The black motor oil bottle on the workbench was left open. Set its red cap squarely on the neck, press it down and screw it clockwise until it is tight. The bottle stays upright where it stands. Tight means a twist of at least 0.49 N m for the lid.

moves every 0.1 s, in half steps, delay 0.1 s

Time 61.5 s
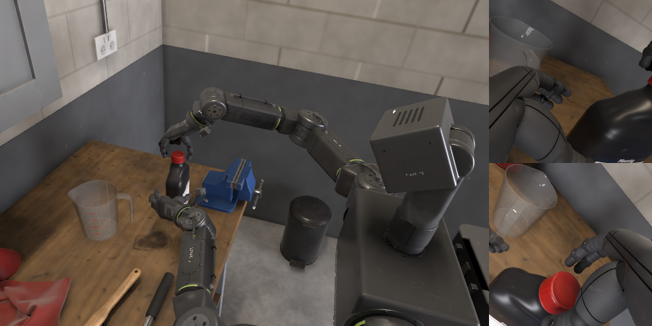C534 R466646470500600500400500508058t512504604i519574605m505575605r492534555l482533550e562620480 L467666446502534594600500498080t512508603i518413605m503412605r489412602l477414587e498653328

L520458415
L520460426
L519464438
L514476460
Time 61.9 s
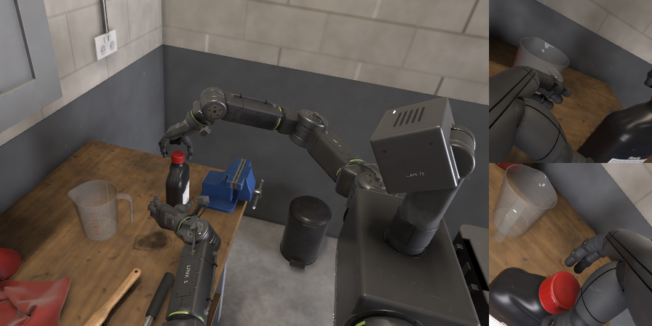C534 R466646471500600500400500508058t512504604i519574605m505575605r492534555l482533550e562619480 L470659432502534594600500498080t512509603i518413605m503412605r489412602l477414587e495653315

L509486479
hold
hold
R503498498
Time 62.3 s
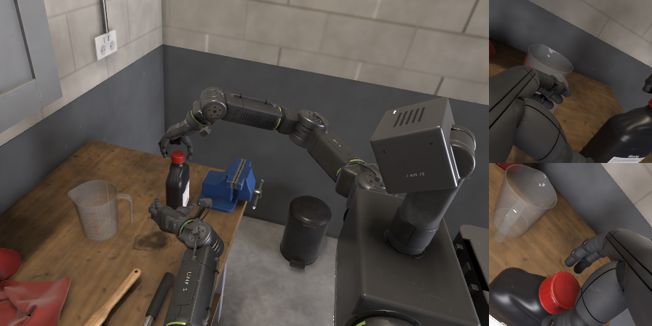C534 R466646471500600500400500508058t512504604i519574605m505575605r492534555l482533550e562620480 L471657429502534594600500498080t512509603i518413605m503412605r489412602l477414587e494653312

hold
hold
hold
hold
L501500497
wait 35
Rt500501500
R503498498t500502500
R505498497t500509500i500496500m500496499r500500499l501500499
Rt500503500i500498500m500498500r500501500l501500500
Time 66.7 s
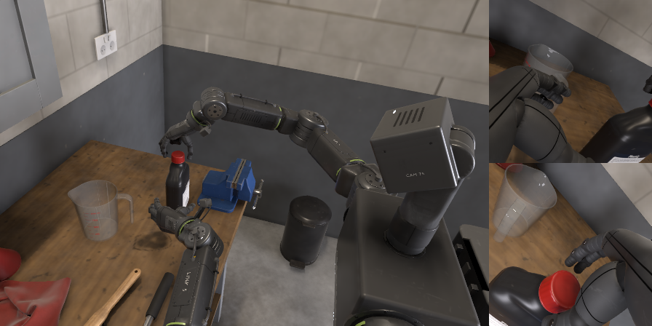C534 R466646471500600500400500508057t513505604i519574605m505575605r492534555l482533550e562620480 L471657429502534594600500498080t512508603i518413605m503412605r489412602l477414587e494653312

R505498497t500505500i500495500m500495500r500500501
Rt500505500i501495500m500495500r500500501
hold
Rt500504500i500495500m501495500
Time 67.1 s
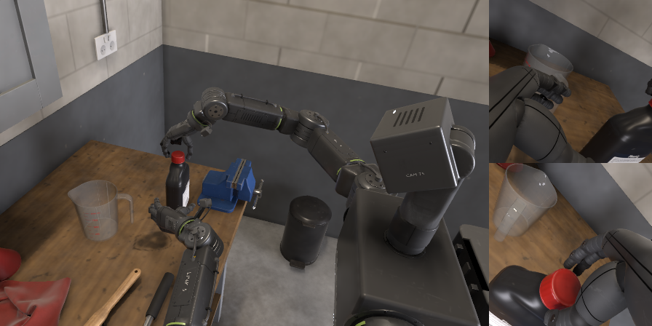C534 R467646471500600500400500508044t513512604i520568605m505569605r492534556l482533550e562620480 L471657429502534594600500498080t512508603i518413605m503412605r489412602l477414587e494653312

Rt500503500i500495500m501495500
Rt500503500i500495500m500495500
Rt500504500i500495500m500495500
Rt500499500i500499500m500495500
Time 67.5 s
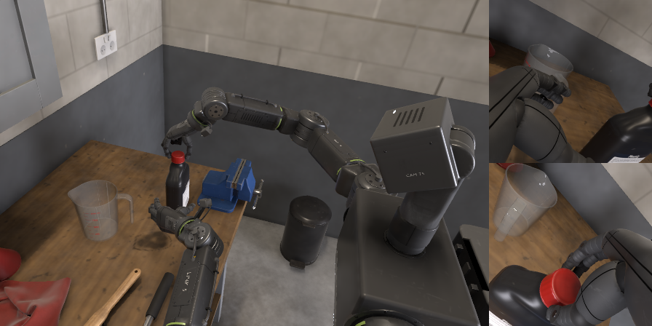C534 R467646471500600500400500508036t513515605i520563606m505563605r492534556l482533550e562620480 L471657429502534594600500498080t512509603i518413605m503412605r489412602l477414587e494653312

Rt500501500i500499500m500499500
R502492496t501514497i499493498m500494498r500500498l500500499
R502488496t502528492i498486497m499489496l500500498
R502482496t504534488i498482495m499485494r500500497
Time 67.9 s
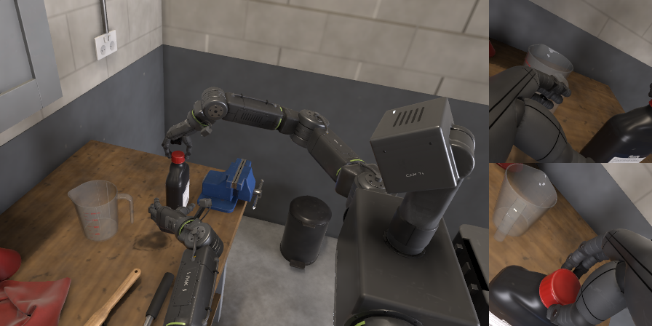C534 R467646471500600500400500508033t512516604i520562605m505562605r492534555l482533549e562619480 L471657429502534594600500498080t512508603i518413605m503412605r489412602l477414587e494653312

R501480497m499485494l501500498
R499478503500506500500t504533488i498480495m500483494r500500498l501500498
R499482510500512500500r500500498 L504496495
R495486519500518500500r500500498l500500498
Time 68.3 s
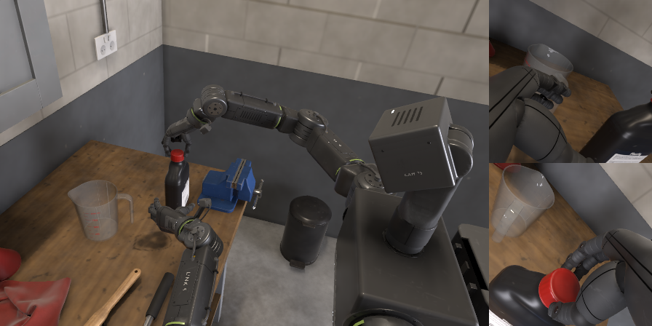C534 R466644472500600500401500510031t512517604i521561606m505560605r492534552l483533547e562619480 L471657429502534594600500498080t512509603i518413605m503412605r489412602l477414587e494653312

R490486527500522500500r500500498l500500498
R486486531501528502500
R485488534501532502500r500500498l500500498
R484492537501534502500
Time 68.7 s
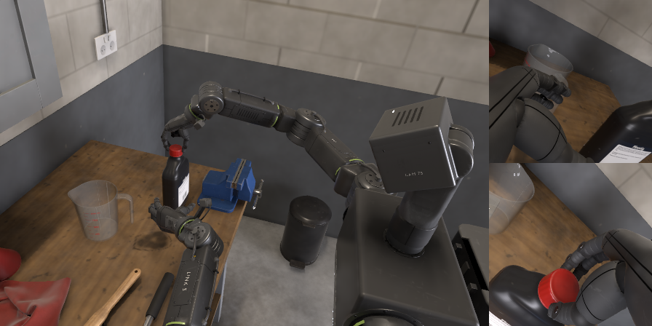C534 R463644478500600500403500526031t512517604i521561606m505560605r492533550l482533545e559618479 L471657429502534594600500498080t512508603i518413605m503412605r489412602l477414587e494653312

R485492539500534500500
R485492539500534500500t504534487r500501499l500501499
R485492541503534501500
R484492540503534501500
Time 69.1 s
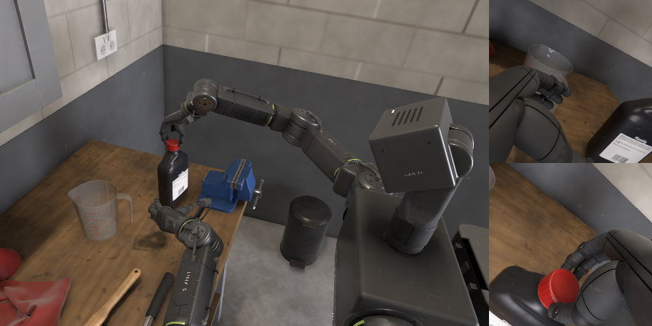C534 R460644485500600499411501545031t512517604i521561606m505560605r492534548l482534544e555618477 L471657429502534594600500498080t512509603i518413605m503412605r489412602l477414587e494653312

R484492540503534501500
R484492537501534502500r499501499l500501499e466484481
R485492539501534502500e465480479
R485490539503534501500e463478475
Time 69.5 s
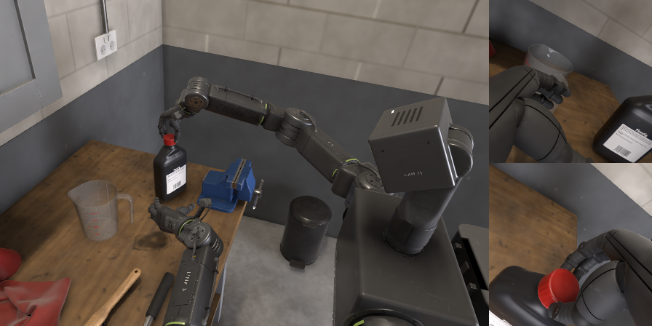C534 R457644493500600499422501562031t512517604i521561606m505560605r491535548l482535543e550616474 L471657429502534594600500498080t512508603i518413605m503412605r489412602l477414587e494653312

R485490539502534499500e457484470
R488492535502532499500e454488469
R489492529501528502500e458494471
R491494524503524501500e462494471
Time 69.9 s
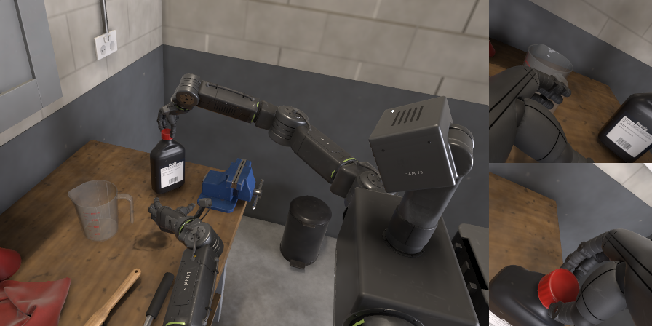C534 R454644500500600499435501576031t512517604i521561606m505560605r491535547l482535543e544613470 L471657429502534594600500498080t512508603i518413605m503412605r489412602l477414587e494653312

R494494517503518501500
R499498510
R501500502
R502502496
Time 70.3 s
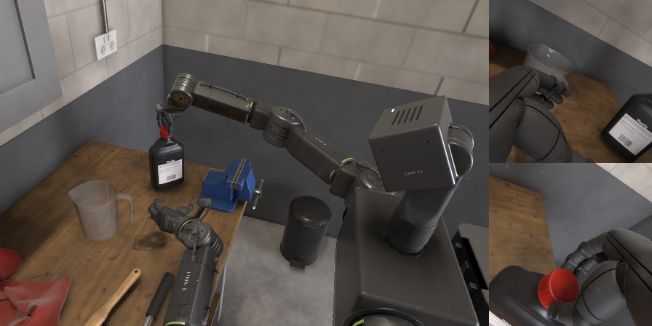C534 R452645503500600500441500581031t512517604i521561606m505560605r491535547l482535543e540613467 L471657429502534594600500498080t512509603i518413605m503412605r489412602l477414587e494653312

R504502495
R504502495
R504500495
hold
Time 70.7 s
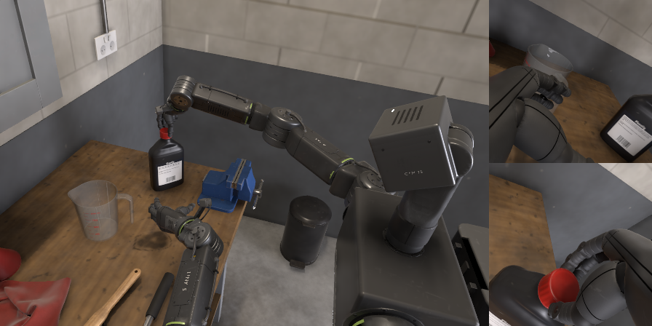C534 R452646503500600500441500581031t512517604i521561606m505560605r491535547l482535543e540614468 L471657429502534594600500498080t512508603i518413605m503412605r489412602l477414587e494653312

hold
hold
hold
hold
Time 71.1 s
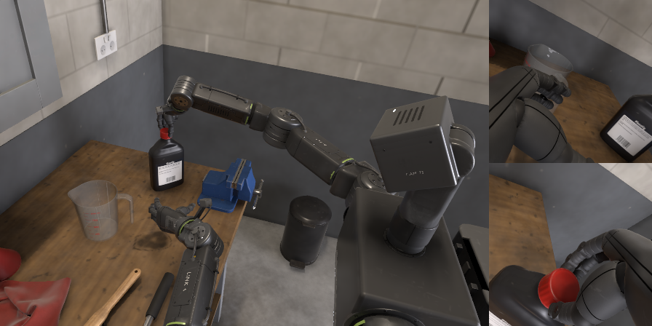C534 R452646503500600500441500581031t512517604i521561606m505560605r491535547l482535543e540614468 L471657429502534594600500498080t512508603i518413605m503412605r489412602l477414587e494653312

hold
hold
hold
hold
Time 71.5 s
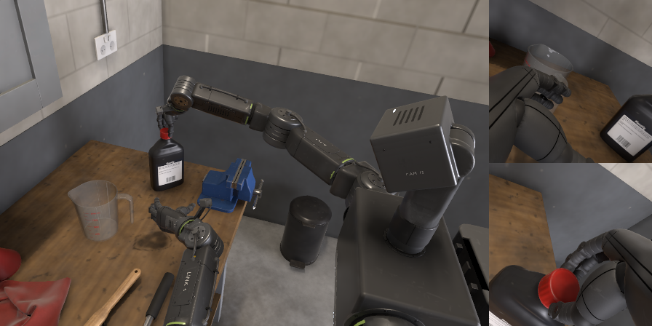C534 R452646503500600500441500581031t512517604i521561606m505560605r491535547l482535543e540614468 L471657429502534594600500498080t512508603i518413605m503412605r489412602l477414587e494653312

hold
hold
hold
hold
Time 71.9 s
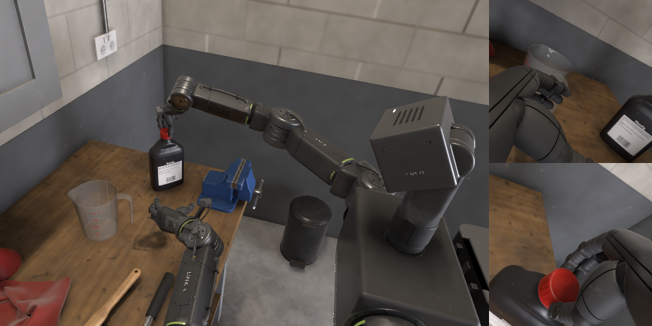C534 R452646503500600500441500581031t512517604i521561606m505560605r491535547l482535543e540614468 L471657429502534594600500498080t512509603i518413605m503412605r489412602l477414587e494653312

hold
hold
hold
hold
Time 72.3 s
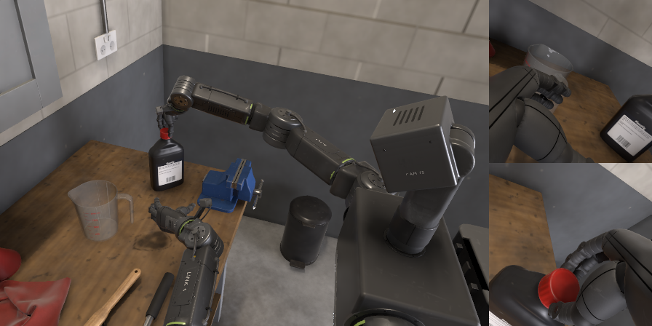C534 R452646503500600500441500581031t512517604i521561606m505560605r491535547l482535543e540614467 L471657429502534594600500498080t512509603i518413605m503412605r489412602l477414587e494653312

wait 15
Rt505533487i497480493m500485494r500501499
hold
hold
hold
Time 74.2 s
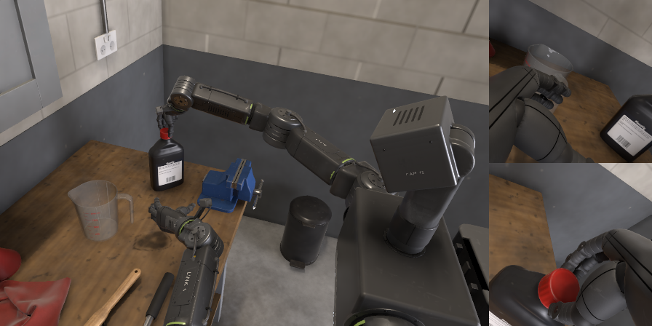C534 R452646503500600500441500581031t513517604i521561605m505560605r491536547l482535542e540614468 L471657429502534594600500498080t512509603i518413605m503412605r489412602l477414587e494653312

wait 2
R504502495t504531489i497482495m500487495
Rt502515497i498492498m500494498
Rt500499500i500501500m500500501
Rt500499500m500501500
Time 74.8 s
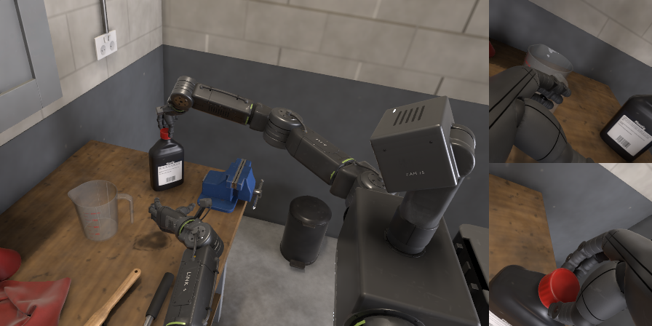C534 R453646503500600500441500581032t512516604i520562605m505561605r491536547l482535542e541614468 L471657429502534594600500498080t512508603i518413605m503412605r489412602l477414587e494653312

R501500497t500499500i501501500m500501500
Rt500499500i500502500m500502500
Rt501497500i500504500m500503500
Rt501491500i499510500m500509500r500499503l500499503
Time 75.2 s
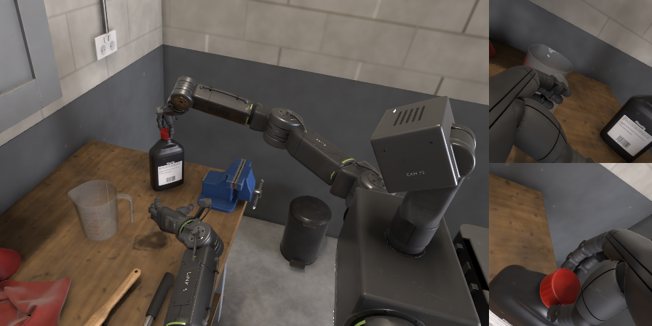C534 R452647503500600500441500581037t512514604i521564605m505564606r491536547l482535542e540614468 L471657429502534594600500498080t512509603i518413605m503412605r489412602l477414587e494653312

Rt500488500i499513500m500514500
Rt500490500m500511500r500498506l500498505
R502498496i500504500r500499503l500499502
hold
